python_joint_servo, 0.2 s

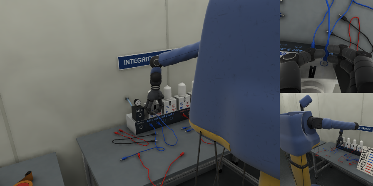R joints 78 34 -97 91 -71 -8 57, 792 -155 145, 2 10 -100, 4 99 10, 4, tips 0 -14 160, 15 11 161, -15 13 162. Torso joints 935. Base. Camera -361 719 799, 79 -52 -32, -57 -82 -6
arm.servo_j([1.360, 0.601, -1.701, 1.583, -1.233, -0.143, 0.996])
arm.gripper.move(0.004)
arm.move_thumb(0.000, -0.014, 0.160)
arm.move_index(0.015, 0.011, 0.161)
arm.move_middle(-0.015, 0.013, 0.162)
torso.move(0.935)
base.move(0.000, 0.000, 0.000)

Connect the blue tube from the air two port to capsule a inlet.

arm.servo_j([1.360, 0.598, -1.701, 1.573, -1.231, -0.141, 0.990])
arm.gripper.move(0.000)
arm.move_thumb(0.000, 0.004, 0.148)
arm.move_index(0.015, -0.002, 0.153)
arm.move_middle(-0.015, -0.004, 0.153)
